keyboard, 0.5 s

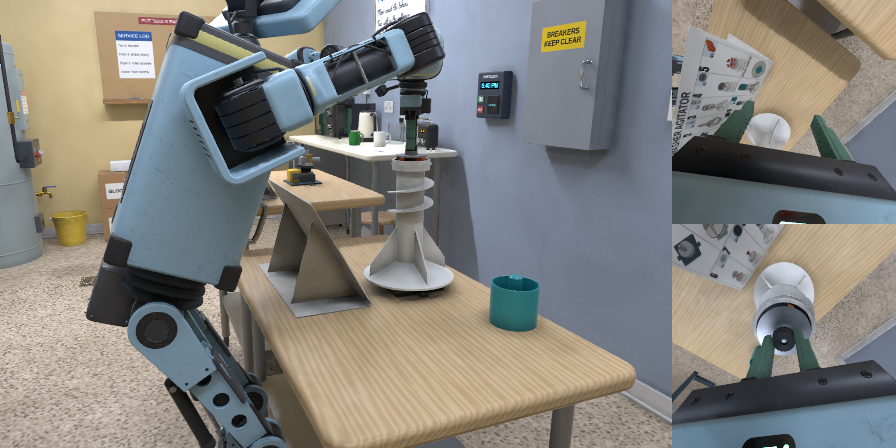R 189 116 1315, 0 100 0, 26 0 97, 29. L -2 94 1574, 0 100 0, 78 0 62, 80. Base. Camera 494, 0 24 97, 100 1 0

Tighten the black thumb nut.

R> e14 x5
